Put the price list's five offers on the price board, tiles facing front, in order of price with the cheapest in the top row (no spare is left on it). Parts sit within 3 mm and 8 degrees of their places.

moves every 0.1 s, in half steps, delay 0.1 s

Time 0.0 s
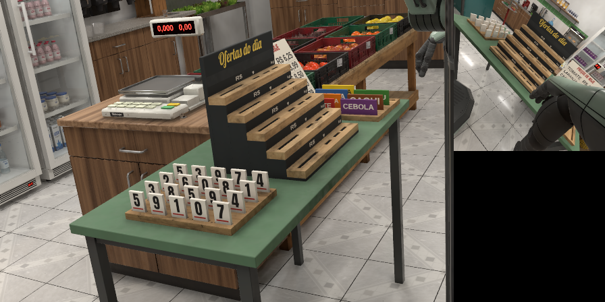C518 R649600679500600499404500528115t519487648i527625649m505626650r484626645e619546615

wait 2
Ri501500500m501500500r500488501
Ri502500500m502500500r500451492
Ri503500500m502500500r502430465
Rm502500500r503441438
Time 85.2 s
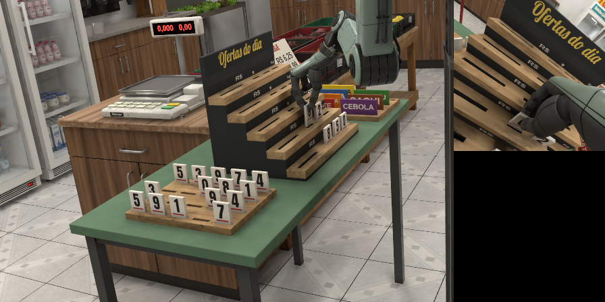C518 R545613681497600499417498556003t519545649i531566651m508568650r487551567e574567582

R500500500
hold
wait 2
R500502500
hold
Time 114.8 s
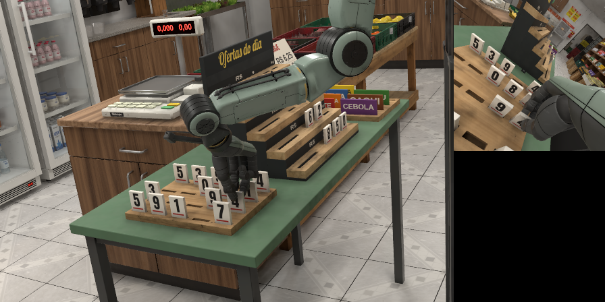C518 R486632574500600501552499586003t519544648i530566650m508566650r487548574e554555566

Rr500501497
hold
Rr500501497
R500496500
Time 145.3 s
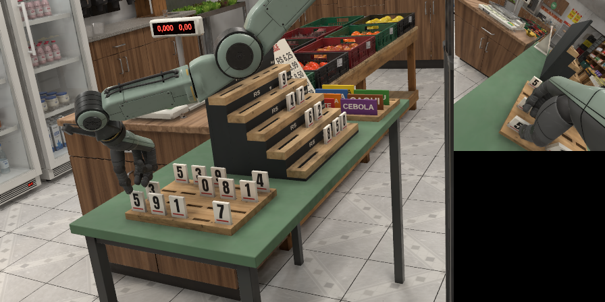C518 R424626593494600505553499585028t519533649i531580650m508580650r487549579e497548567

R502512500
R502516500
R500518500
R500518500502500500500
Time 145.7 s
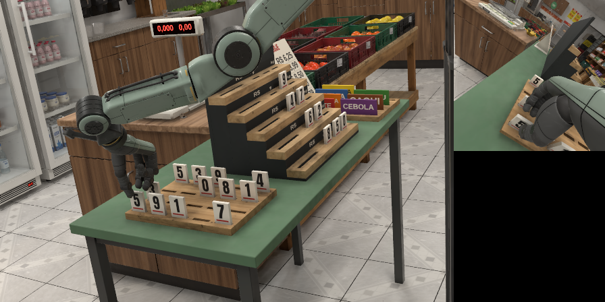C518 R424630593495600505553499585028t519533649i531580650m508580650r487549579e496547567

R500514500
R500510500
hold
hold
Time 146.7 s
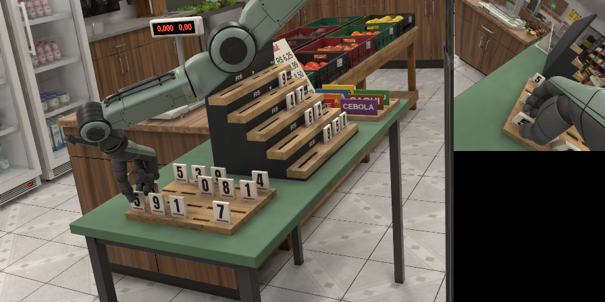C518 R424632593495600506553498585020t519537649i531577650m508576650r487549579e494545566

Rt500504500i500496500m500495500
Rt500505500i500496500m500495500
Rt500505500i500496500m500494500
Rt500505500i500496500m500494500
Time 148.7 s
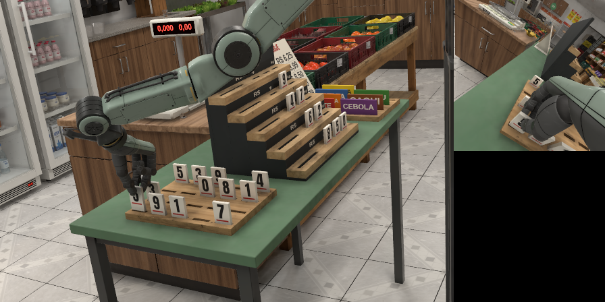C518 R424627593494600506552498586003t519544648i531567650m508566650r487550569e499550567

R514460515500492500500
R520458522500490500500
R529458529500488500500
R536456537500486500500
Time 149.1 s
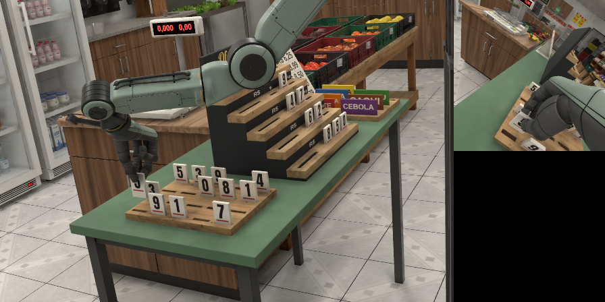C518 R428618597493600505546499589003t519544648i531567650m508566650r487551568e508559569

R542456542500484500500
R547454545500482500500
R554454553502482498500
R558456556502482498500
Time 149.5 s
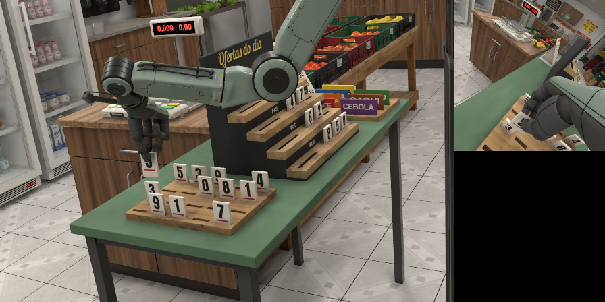C518 R437608606492600503534499594003t520544648i531567650m508566650r487551568e520568573

R558458558500480498500
R558460560500480498500
R561464562502482498500
R562466560502482496500
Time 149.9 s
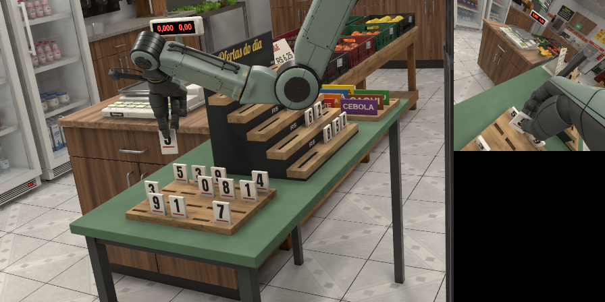C518 R450599619493600502520500598003t520544648i531567650m508566650r487551568e532574577

R564470558500480496500
R568470553500480496500
R571470549500482498500
R575470545500482498500
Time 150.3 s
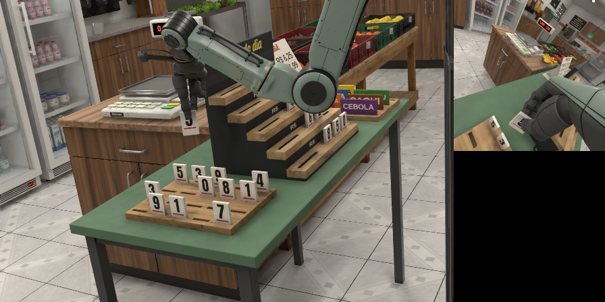C518 R465592632495600500505500600003t520544648i531567650m508566650r487551568e543578580

R578474540500482498500
R580478536500482498500
R584482532498482498500
R585486529496482500500
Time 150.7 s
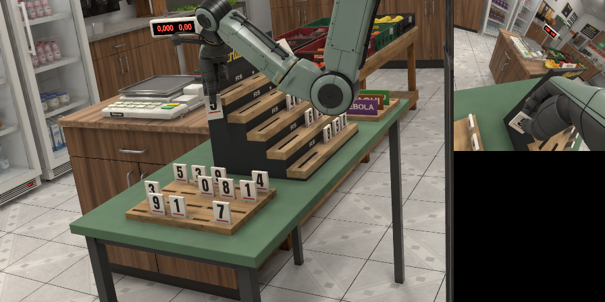C518 R482586640496600499490501600003t520544648i531567650m508566650r487551568e555581581

R587488527496480500500
R585490527498482500500
R582492532498484500500
R578492536498482498500t500512496m500494498r499501499
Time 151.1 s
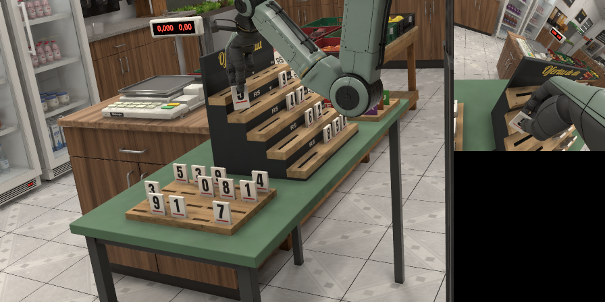C518 R501584646495600495476504597003t520544648i531567650m508566650r487551568e565582579

R575494543500482498500
R573498547500484498500
R570500553500484498500
R567500562502482500500
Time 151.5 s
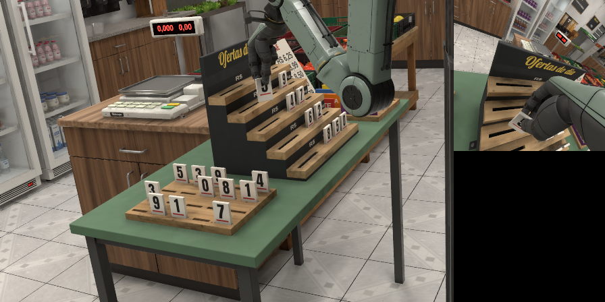C518 R517583656496600493463505593003t519544648i531567650m508566650r486552567e568582580

R563502566504482500500
R561504570504484500500
R558506573504486500500
R554506575506486499500
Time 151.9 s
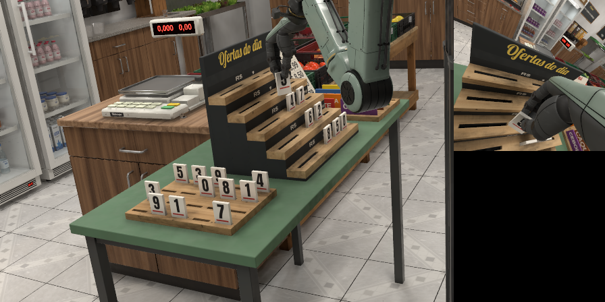C518 R531584671497600495451503587003t519544648i531567650m508566650r486552567e569581588

R552506575506486499500
R550508573506486499500
R548514574506488499500
R548520576504488502500
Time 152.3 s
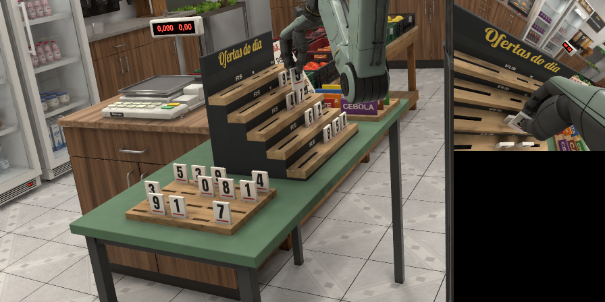C518 R542585688497600498441500581003t519544648i531567650m508566650r486552567e572579599

R550526571504490502500
R553532567504494502500
R550540553502494504500
R546550541500494504500
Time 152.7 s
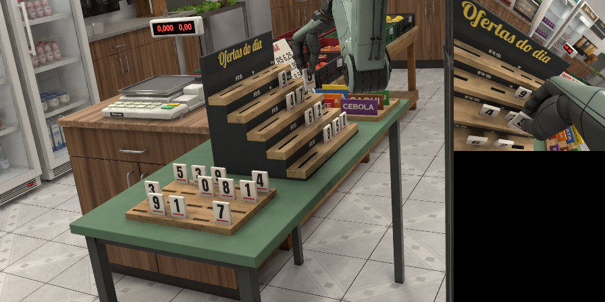C518 R553592703495600499435498576003t519544648i531567650m508566650r486552567e576576608

R539554530498492504500
R530554521498488502500
R522546514500484502500
R515538507500480502500
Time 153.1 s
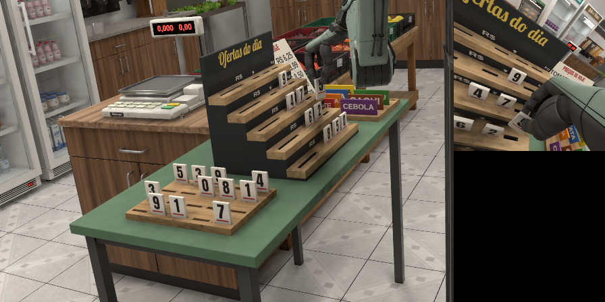C518 R561603710492600497429497571003t519544648i531567650m508566650r486552567e579574612

R508532501500480500500
R504524498500482500500
R504518498500484500500
R502514500500488500500
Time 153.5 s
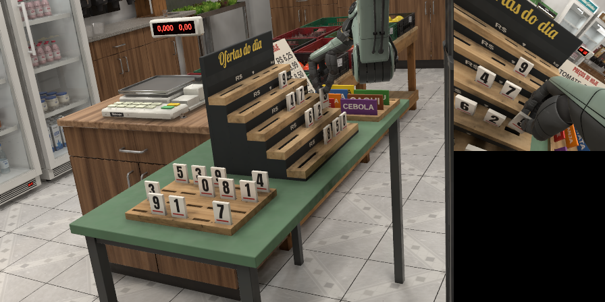C518 R563610710492600496420496559003t519544648i531567650m508566650r486552567e581573615

R500510500500492500500
R500506500500494500500
hold
hold
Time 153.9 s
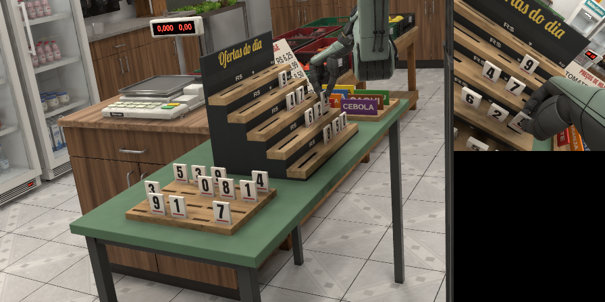C518 R563612710492600495416496554003t519544648i531567650m508566650r486552567e581572616

hold
R500502496502498500500
R501506494506496499500
R501506494506496501500
R500504496506496501500
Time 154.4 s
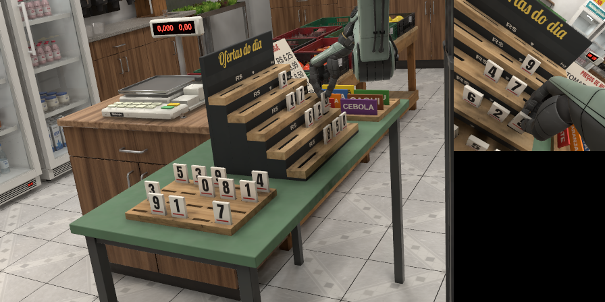C518 R563613709493600498415495553003t519544648i531567650m508566650r486552567e581573615

R500502498
hold
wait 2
R500500500
R498502502500500502500
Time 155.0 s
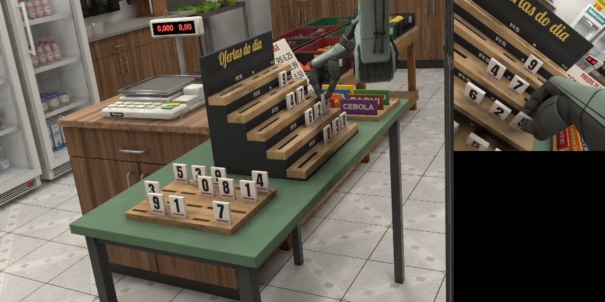C518 R563613709492600500414494551003t519544648i531567650m508566650r486552567e581573614

hold
R500504500
R500506500
R500506498
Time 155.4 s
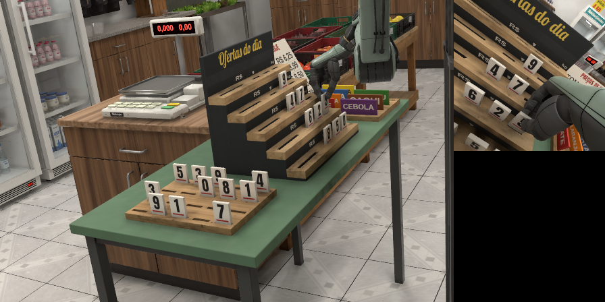C518 R563614709491600500414493551003t519544648i531567650m508566650r486552567e581573614

R500506500
hold
R500502500
hold
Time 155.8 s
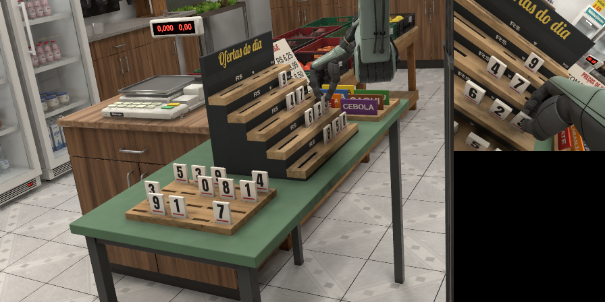C518 R563615709491600500414493551003t519544648i531567650m508566650r486552567e581573614

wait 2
Rt500506498i500497499m500496498
Rt501500500i500499500m500499500
Rt500499500i500501500m500501500
hold
Rt499500500i500501500m500502500
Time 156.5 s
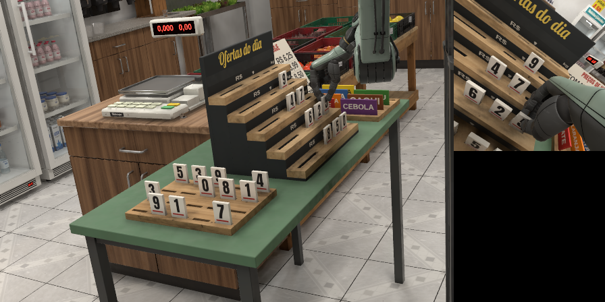C518 R563615709491600500414493551006t520542649i531567650m509567651r486552567e581573614

Rt500499500i500502500
Rt500498500i500502500m500502500
hold
Rt500499500i500502500m500503500r500498504
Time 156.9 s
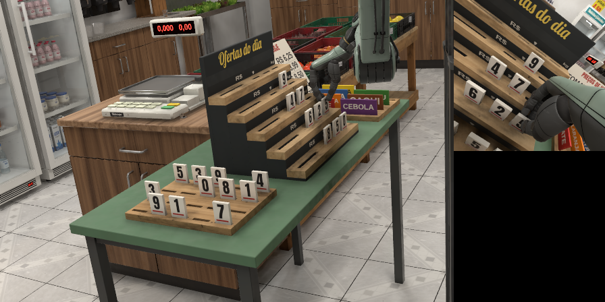C518 R563615709491600500414493551009t519541649i531569650m509569651r486552567e581573614

Rt500501500r500498506
R500498500m500502500
R500496500
R500492498
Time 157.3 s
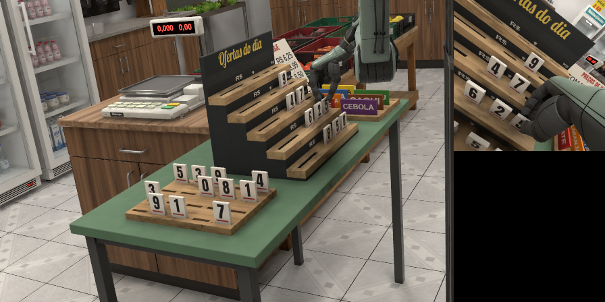C518 R563615709491600500414493551011t519541649i531571650m509571650r486550573e581573614

R500486498r501499502
R502482498r501499504
R502480500r501499505
R502484500r500500504
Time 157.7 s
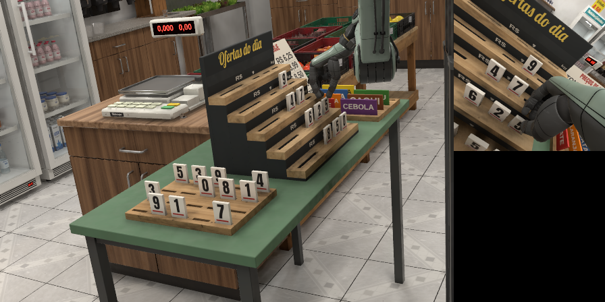C518 R563612709491600500414493551011t519542649i531571650m509572650r487549576e581573614

Rr500500503
Rt500499500m500499499
hold
hold
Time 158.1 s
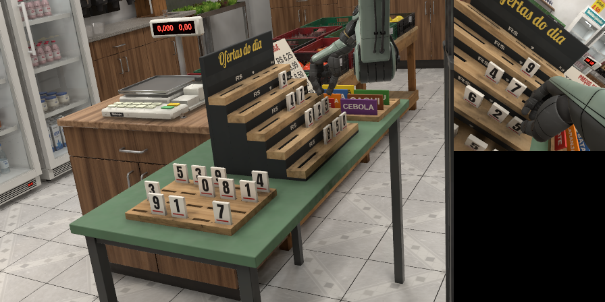C518 R563610709491600500414493551011t519541649i531571650m509571650r487549579e581573614

R500492498500502500500t500497500i500503500m500503500
R498484498500504500500t500494500i500507500m500507500
R493478493500506500500t500492500i500508500m500508500
R488474485500510498500
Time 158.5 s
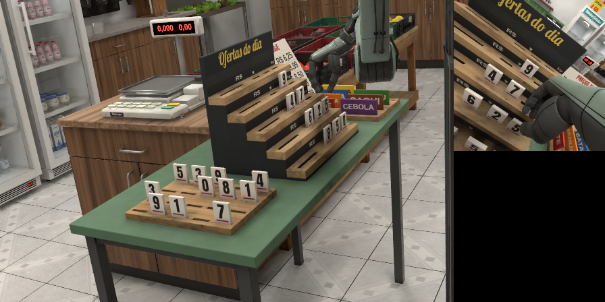C518 R563607708491600500416493554022t519535649i531577650m509577649r487549579e581573613

R481470476500514498500
R474468466500516500500
R469472453500518500500
R464476443500520498500
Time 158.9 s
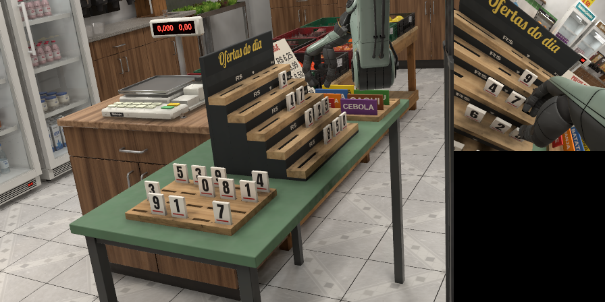C518 R558601701492600501423493564028t519532649i531580650m509579649r487549579e578577605

R455480438498522498500
R445484433498522498500
R441488432498522498500
R439488430498522500500
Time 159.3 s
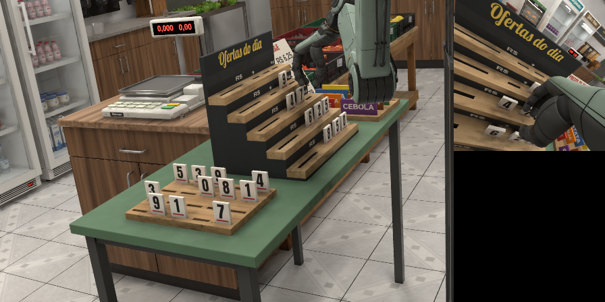C518 R547597687494600502435495576028t519532649i531580650m509579649r487549579e573581589

R441490430500522500500
R441492432500522500500
R439494434498522500500
R437496436498520500500
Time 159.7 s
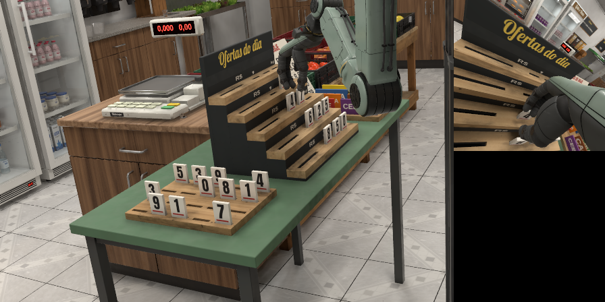C518 R533595671495600502450496586028t519532649i531580650m509579649r487549579e573583574

R438498440498520500500
R440496442498518500500
R442498444498516500500
R444500445498516500500
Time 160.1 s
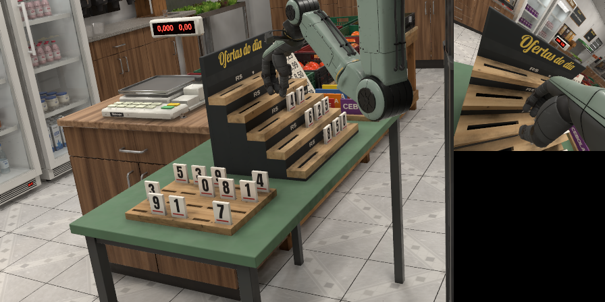C518 R520594658496600502463496593028t519532649i531580650m509579649r487549579e576583567

R442502446498516500500
R442502444500516500500
R442504442498516500500
R442506442498516500500
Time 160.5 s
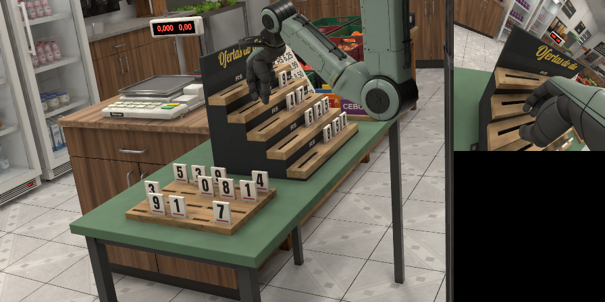C518 R508595646497600503475496597028t519532649i531580650m509579649r487549579e577583568

R440510442498516500500
R434514440498516500500
R432516441496514500500
R430520443496514500500
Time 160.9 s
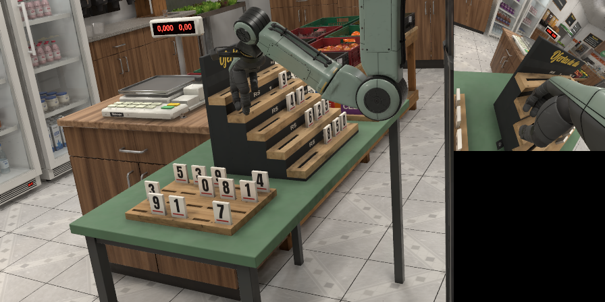C518 R494597632497600503487497599028t519532649i531580650m509579649r487549579e572583572

R428524445498514500500
R430526447498512500500
R432528447496512500500
R433530451496512500500
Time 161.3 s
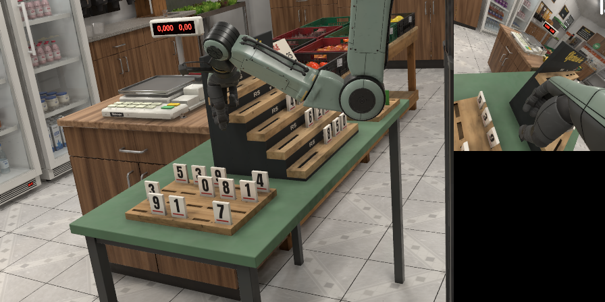C518 R479603620498600502498498600028t519532649i531580650m509579649r487549579e561582574

R433532453498512500500
R433534453498512500500
R431536451498512502500
R430538449498514502500
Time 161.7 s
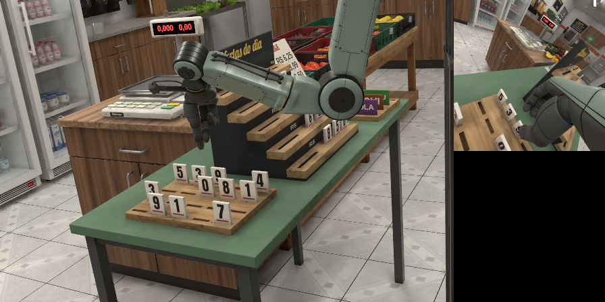C518 R464611610498600502508498600028t519532649i531580650m509579649r487549579e548580573

R432538447498516500500
R436536444498518500500
R440532444498520500500
R442530446498522500500
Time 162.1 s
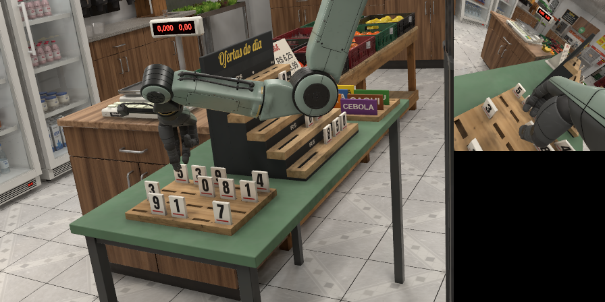C518 R449619597499600502522498598028t519532649i531580650m509579649r487549579e532574569

R447528451498522500500
R458522458498522498500
R468516465498524498500
R477510476500522500500
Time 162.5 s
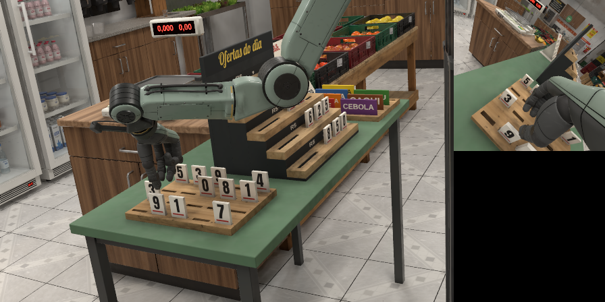C518 R440625588500600502539498592028t519532649i531580650m509579649r487549579e516565565

R484508486500518500500
R491506491498514500500
R497504494498512500500
R500504498500510500500
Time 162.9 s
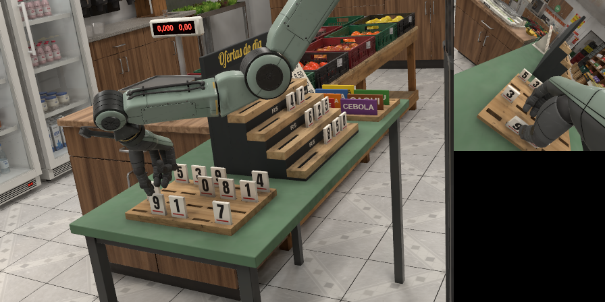C518 R438626585501600502550498586028t519532649i531580650m509579649r487549579e510560564

hold
R500500500498502500500
hold
hold
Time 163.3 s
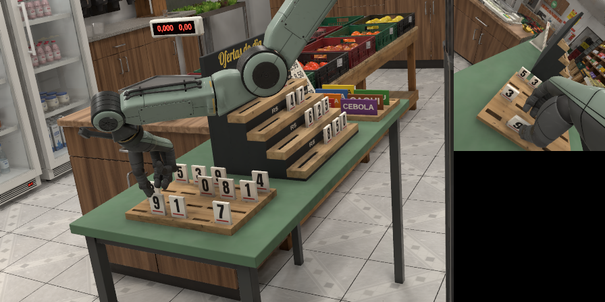C518 R438626585500600501553499585028t519532649i531580650m509579649r487549579e509560564

R500504500
R500508500
R500512502
R500514502
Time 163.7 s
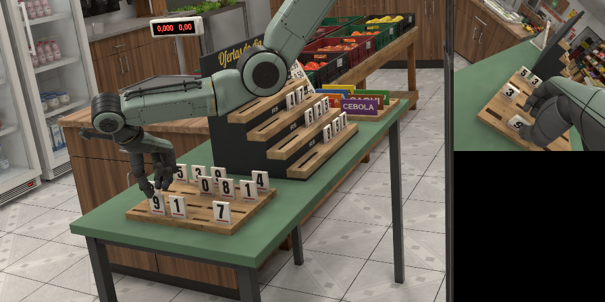C518 R438628585501600501552499585028t519532649i531580650m509579649r487549579e509560565

R500516502
R500514500
R500512500500498502500
R500508500
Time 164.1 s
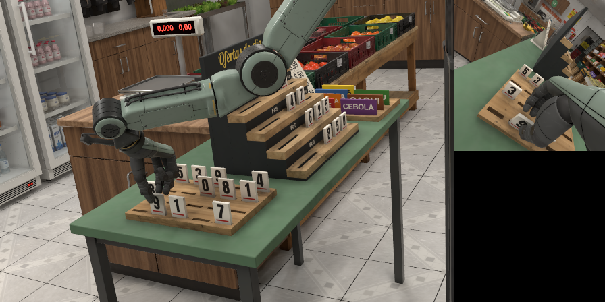C518 R438631585500600501552499585028t519532649i531580650m509579649r487549579e509559565

hold
R500502500
hold
hold
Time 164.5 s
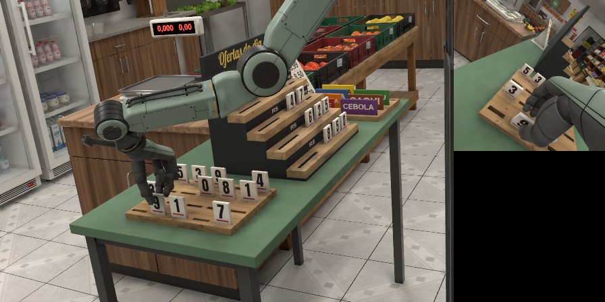C518 R438632585500600501552499586028t519532649i531580650m509579649r487549579e509560565

Rt500502500i500497500m500499500
Rt500506500i500494500m500496500
hold
Rt500505500i500494500m500496500
Rt500504500i500494500m500495500
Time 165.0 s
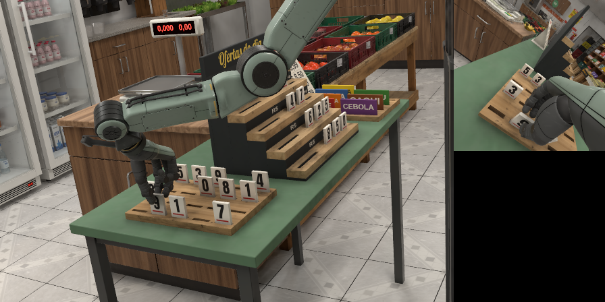C518 R438632585500600501552499586018t519538649i531574650m509576650r487549579e509560565

Rt500504500i500494500
Rt500504500i500494499m500495500
Rt500504500i500494499m500495500
Rt500504500i500494500m500495500
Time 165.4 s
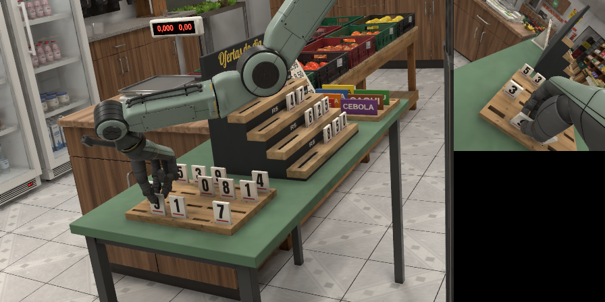C518 R438632585500600501552499586007t519542649i531567650m509570650r487549579e509560565

Rt500499500i499500500m500495500
Rm500498500
Rt501507498i499496498m499499499
Rt501514496i499493498m499498498r500500497
